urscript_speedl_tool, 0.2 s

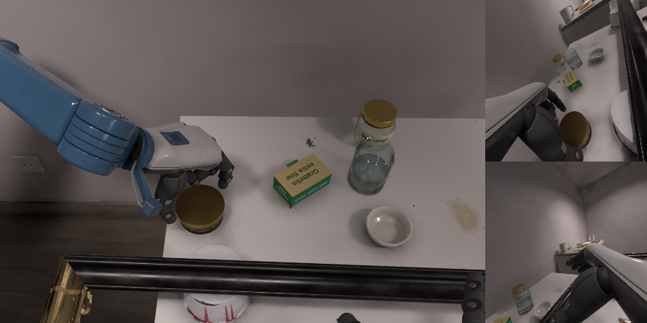R 212 569 204, 10 53 84, 91 -38 13, 136, tips 21 -15 175, 30 148 177, 6 149 178, -18 150 173, -40 147 146. L -82 720 463, 1 100 0, -78 0 -63, 65, tips 21 -7 177, 21 -126 178, 9 -62 104, -14 -57 92, -31 -55 84. Camera 790, 0 80 61, 100 0 0

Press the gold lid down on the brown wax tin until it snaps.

speedl(in_tool([0.000, 0.000, 0.000, 0.00, 0.00, 0.00]), a=5) # right
rq_move(0) # right
set_thumb([0.000, 0.000, 0.000]) # right
set_index([0.000, 0.000, 0.000]) # right
set_middle([0.000, 0.000, 0.000]) # right
set_ring([0.000, 0.000, 0.000]) # right
set_little([0.000, 0.000, 0.000]) # right
speedl(in_tool([-0.007, 0.129, -0.025, 0.00, 0.00, 0.00]), a=5) # left
rq_move(133) # left
set_thumb([0.000, 0.000, 0.000]) # left
set_index([0.000, 0.000, 0.000]) # left
set_middle([0.000, 0.000, 0.005]) # left
set_ring([0.000, -0.001, 0.009]) # left
set_little([0.000, 0.000, 0.000]) # left
